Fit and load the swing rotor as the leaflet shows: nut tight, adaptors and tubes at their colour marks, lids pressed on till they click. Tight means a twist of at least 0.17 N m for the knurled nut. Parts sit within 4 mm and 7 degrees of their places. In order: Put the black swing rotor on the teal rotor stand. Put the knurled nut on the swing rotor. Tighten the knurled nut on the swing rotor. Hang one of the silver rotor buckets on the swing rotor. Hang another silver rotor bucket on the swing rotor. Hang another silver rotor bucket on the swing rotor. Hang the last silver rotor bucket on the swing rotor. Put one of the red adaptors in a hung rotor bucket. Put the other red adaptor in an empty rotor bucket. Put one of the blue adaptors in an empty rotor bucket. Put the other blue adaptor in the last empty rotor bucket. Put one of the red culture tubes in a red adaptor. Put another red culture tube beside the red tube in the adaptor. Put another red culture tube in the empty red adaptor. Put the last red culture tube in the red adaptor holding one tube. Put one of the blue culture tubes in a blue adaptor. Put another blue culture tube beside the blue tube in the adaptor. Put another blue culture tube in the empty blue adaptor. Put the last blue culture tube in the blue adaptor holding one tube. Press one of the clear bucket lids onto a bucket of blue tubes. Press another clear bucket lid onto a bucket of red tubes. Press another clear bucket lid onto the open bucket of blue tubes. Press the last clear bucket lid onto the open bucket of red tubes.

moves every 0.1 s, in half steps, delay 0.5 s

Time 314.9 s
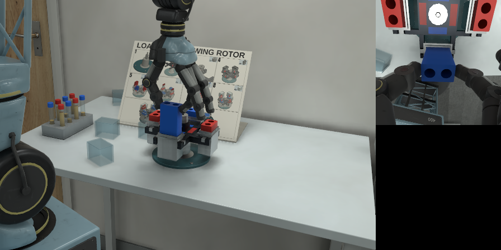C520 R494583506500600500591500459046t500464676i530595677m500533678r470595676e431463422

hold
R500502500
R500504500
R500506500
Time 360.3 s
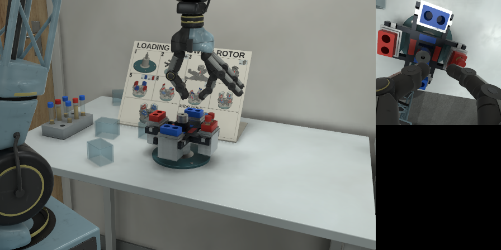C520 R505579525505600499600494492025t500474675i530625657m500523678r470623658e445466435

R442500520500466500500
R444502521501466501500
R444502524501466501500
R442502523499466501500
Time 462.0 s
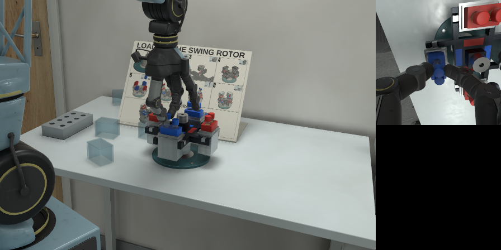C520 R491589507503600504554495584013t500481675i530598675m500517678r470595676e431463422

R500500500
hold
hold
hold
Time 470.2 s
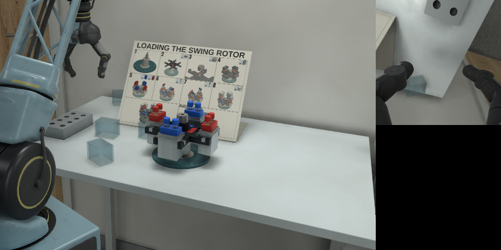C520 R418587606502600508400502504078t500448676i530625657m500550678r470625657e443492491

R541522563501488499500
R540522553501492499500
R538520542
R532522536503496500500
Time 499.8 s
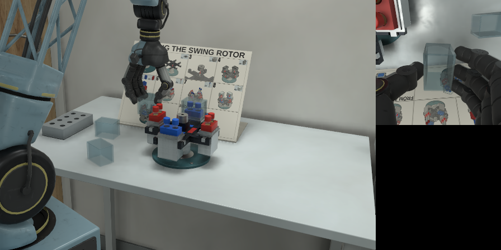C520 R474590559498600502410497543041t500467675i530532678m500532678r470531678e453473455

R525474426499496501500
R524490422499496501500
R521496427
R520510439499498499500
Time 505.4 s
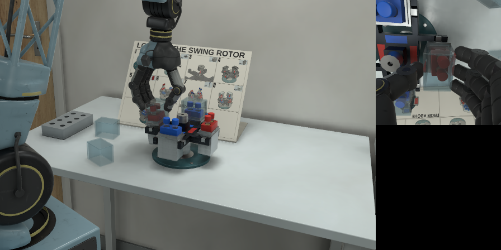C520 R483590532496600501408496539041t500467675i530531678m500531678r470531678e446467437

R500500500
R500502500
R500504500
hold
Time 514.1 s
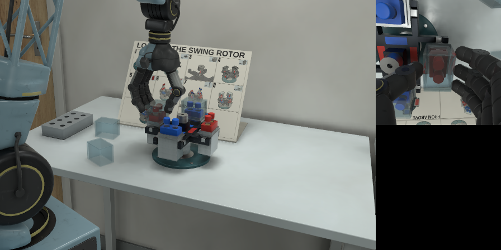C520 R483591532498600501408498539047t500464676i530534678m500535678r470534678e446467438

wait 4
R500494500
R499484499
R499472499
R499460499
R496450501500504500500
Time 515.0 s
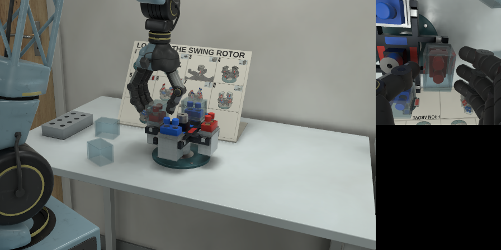C520 R483591532498600501408498539057t500459676i530539678m500539678r470539678e446467438

R491446505500510500500
R481464512500520500500
R474486518499528501500
R468500521499532501500
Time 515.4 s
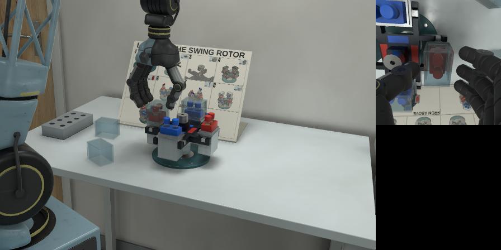C520 R483586532498600501408498539057t500459676i530539678m500539678r470539678e443466435

R468504518501532501500
R468504518501532501500
R469504520500532500500
R469504520500532500500
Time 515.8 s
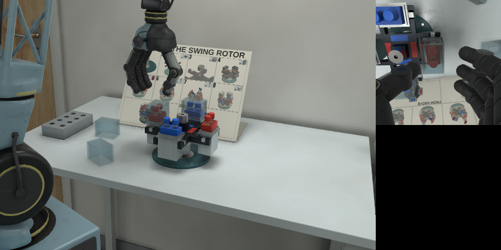C520 R479578534498600501414498551057t500459676i530539678m500539678r470539678e440465434

R468504518500532500500
R468502518500532500500
R469504520500532500500
R468504518501532501500
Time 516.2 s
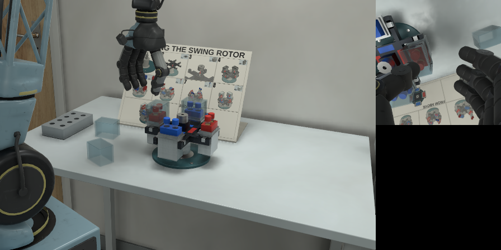C520 R472579538498600502429497571057t500459676i530539678m500539678r470539678e440465436

R468504518501532501500
R468502518500534500500
R468502518500534500500
R466502520500532500500
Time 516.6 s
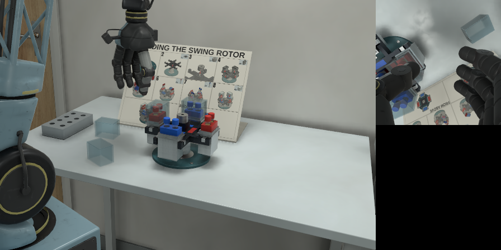C520 R465580542499600502449498586057t500459676i530539678m500539678r470539678e439466438

R467504517500532500500
R465504518500532500500
R468504518501532501500
R469508520501532501500
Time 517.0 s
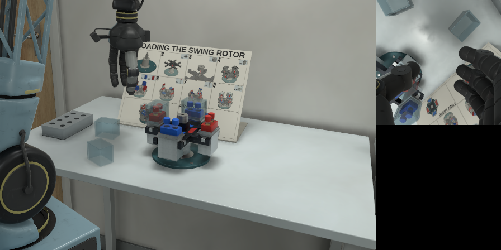C520 R458580547499600502472498596057t500459676i530539678m500539678r470539678e438466440

R468518518500532500500
R469536520500530500500
R472552520501526499500
R481560515501520499500
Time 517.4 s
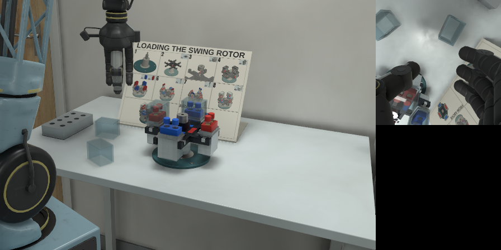C520 R451581551500600502496498600057t500459676i530539678m500539678r470539678e438467443

R487562509501514501500
R493556507501510501500
R494548505500508500500
R493536504500506500500
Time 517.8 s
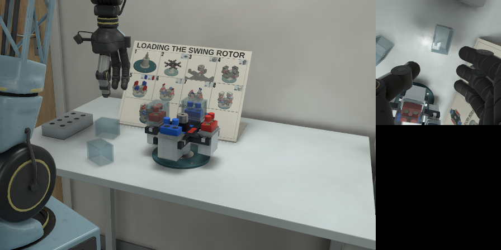C520 R444588555501600502519498598057t500459676i530539678m500539678r470539678e438469449

R496530504503504500500
R497520503503504500500
R497514500
hold
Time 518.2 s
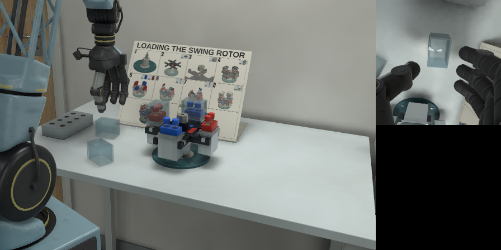C520 R442600557501600502528498596057t500459676i530539678m500539678r470539678e440471456

R500502500
hold
hold
hold
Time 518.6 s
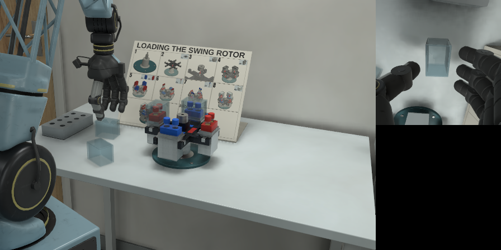C520 R441606557501600503531497595057t500459676i530539678m500539678r470539678e440472459

R500502500
R500506500
R500510500
R500512500
R500512500
R500510500
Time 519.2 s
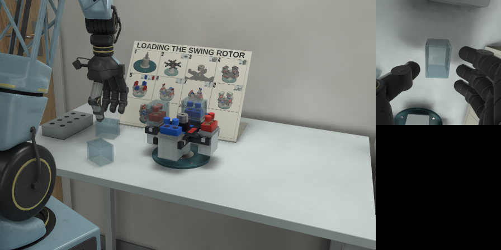C520 R441606557501600503530497595057t500459676i530539678m500539678r470539678e440473459

R501510499
R501510499
R500510500
R500510500
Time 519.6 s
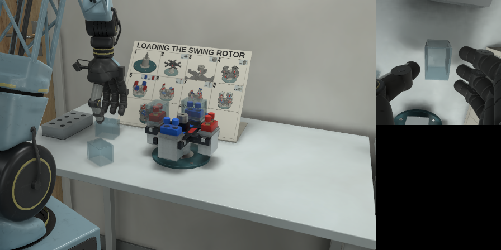C520 R441608558501600503530497595057t500459676i530539678m500539678r470539678e441473461

R500510500
R500510500
R500510500
R500510500
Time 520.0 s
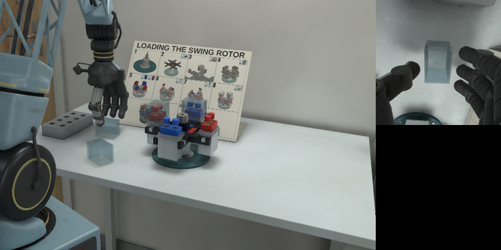C520 R441610557501600503530497595057t500459676i530539678m500539678r470539678e441474462

R500508500
R500506500
hold
hold
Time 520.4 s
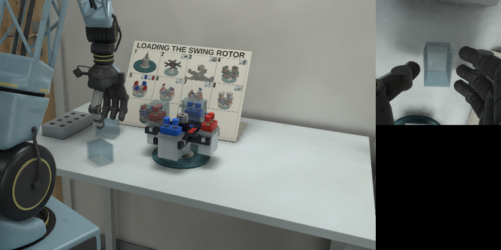C520 R441613557501600503530497595057t500459676i530539678m500539678r470539678e441474463

hold
Rt500503500i500496500m500496500r500497500
Rt500507500i500495500m500495500r500493500
Rt500510500i500495500m500495500r500490500
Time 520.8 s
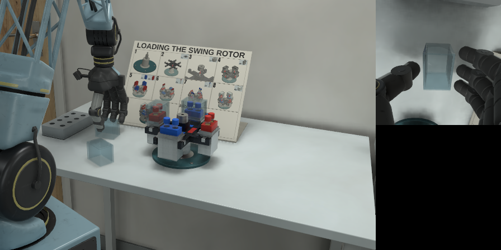C520 R441614558501600503530497595057t500459676i530539678m500539678r470539678e442475464

Rt500505500i500495500m500494500r500496500
Rt500505500i500495500m500494500r500496500
Rt500501500i500499500m500499500r500500501
Rt500504499m500500499r500498499
Rt500507498i500498499m500498499r500496499
Rt500509498i500496499m500496499r500495499
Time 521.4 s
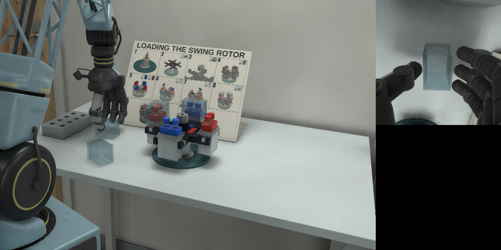C520 R441614558501600503530497595046t500465676i530534678m500535678r470532678e442475464

hold
Rt500508498i500496499m500496499r500495499
Rt500508498i500495499
hold
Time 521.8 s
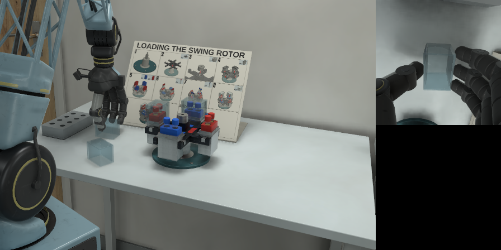C520 R441614558501600503530497595043t500467676i530533678m500533678r470531678e442475464

Rm500496499
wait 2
R500494500
R500486500
R500478500
R501470501
R501460501
R501452499
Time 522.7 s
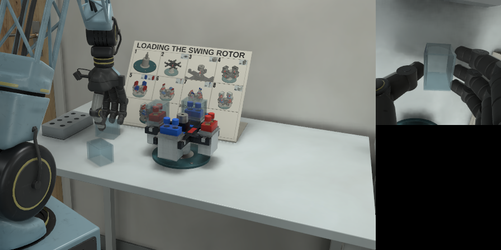C520 R441614558501600503530497595041t500467675i530532678m500532678r470531678e441475463

R500444497
R500436500
R500424500
R500418497
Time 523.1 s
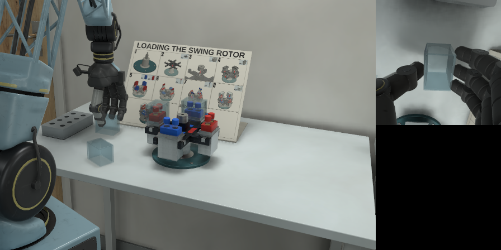C520 R441609558501600503530497595041t500467675i530532678m500532678r470531678e440473460

R505412493
R512414484
R526426463497502500500
R540442445
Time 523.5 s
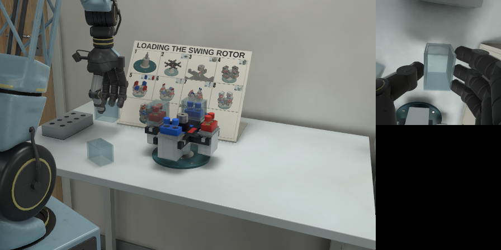C520 R441596558501600503530497595041t500467675i530532678m500532678r470531678e438470453

R550462433500502500500
R556480425500504500500
R556490422
R556492425497504500500
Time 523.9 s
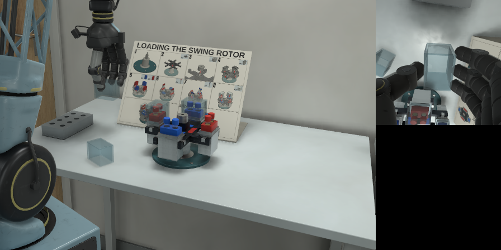C520 R443578555501600503531497595041t500467675i530532678m500532678r470531678e435467443

R560490427
R563490430
R567490434500504500500
R571492439
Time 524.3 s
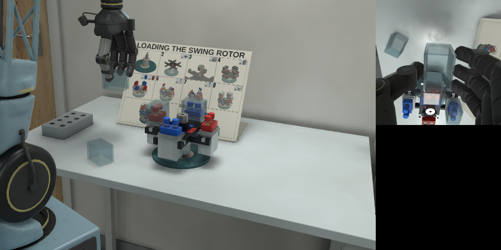C520 R454571540501600503533497594041t500467675i530532678m500532678r470531678e430464429

R572492443
R571492450497502500500
R566494454
R563500459499502499500
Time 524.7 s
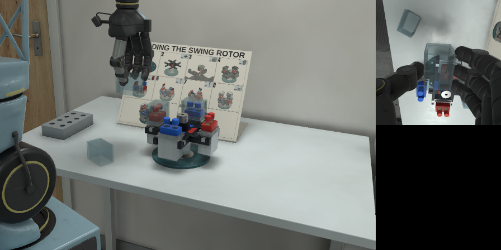C520 R467569524501600503534497594041t500467675i530532678m500532678r470531678e426462419

R553514466
R540532475499502499500
R522542486
R507544493
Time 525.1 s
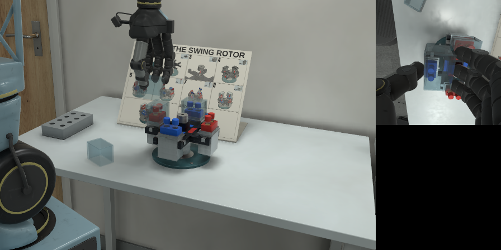C520 R482567513500600503536497593041t500467675i530532678m500532678r470531678e425462416

R502540496
R501534499
R501528499
R500524500
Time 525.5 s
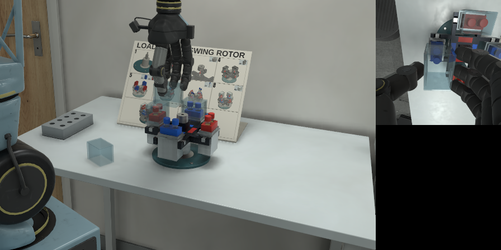C520 R493572506500600502537498593041t500467675i530532678m500532678r470531678e428462418

R500518500
R500510500
R500504500
hold
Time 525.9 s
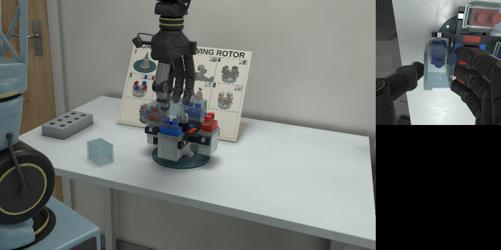C520 R493580505501600502537498593041t500467675i530532678m500532678r470531678e430463420

hold
hold
R500500500
R499502499501502499500
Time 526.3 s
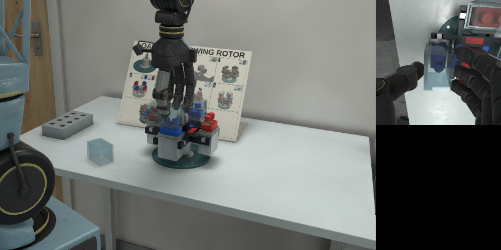C520 R493583505501600502537498593041t500467675i530532678m500532678r470531678e430463421

R497506500503502497500
R497506500503500494500
R496506498503500494500
R496506498503500494500
R496508498503500494500
R496510498503500494500
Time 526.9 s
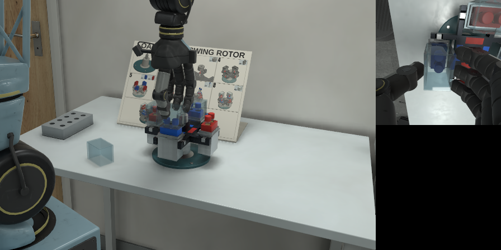C520 R493584505502600503538497592041t500467675i530532678m500532678r470531678e430463420

R496508498503500494500
R497506500
R499508499503500497500
R499508499r500494498
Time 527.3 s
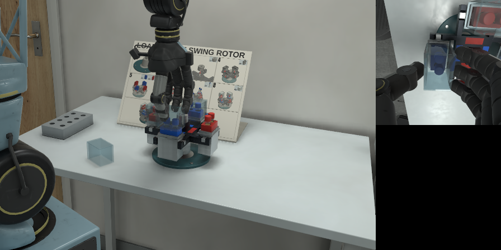C520 R492585505506600505538493592041t500467675i530532678m500532678r470531678e428463419

R499506499
R500504500501500499500
R500504500
hold
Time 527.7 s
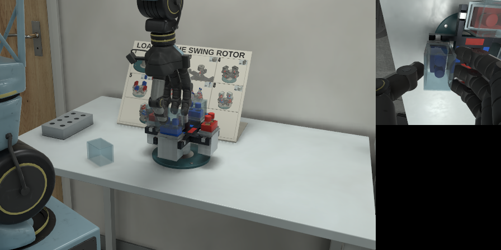C520 R492587505509599507538490592041t500467675i530532678m500532678r470531678e427462418

R500500500
hold
hold
hold
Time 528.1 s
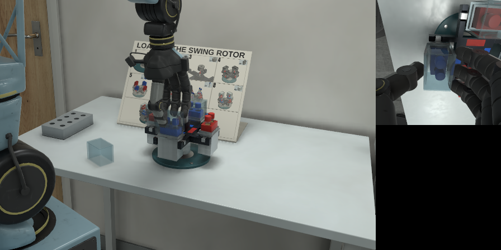C520 R492589505510599508538488592041t500467675i530532678m500532678r470531677e427462417

R503500500
R506500500499500501500
R504500502497500503500
R504500502497500503500
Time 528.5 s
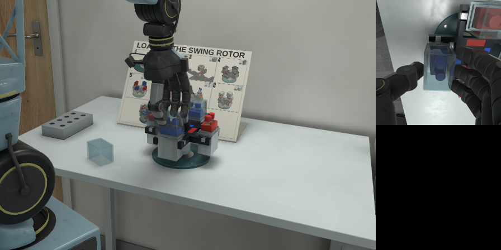C520 R492589505510599509538488592041t500467675i530532678m500532678r470531677e427462417

R503502500497500503500
R503504500497500503500
R501504501497500506500
R501502501497500506500
R503502500496500504500
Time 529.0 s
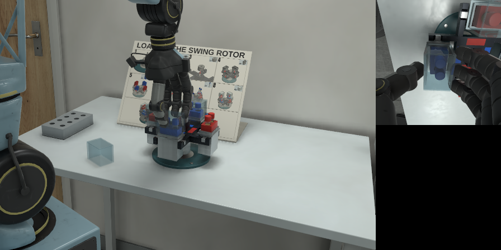C520 R492589505509599507538490592041t500467675i530532678m500532678r470531677e428463419

R503502500497500503500
R504502502498500504500
R503502500498500504500
R500502500497500503500
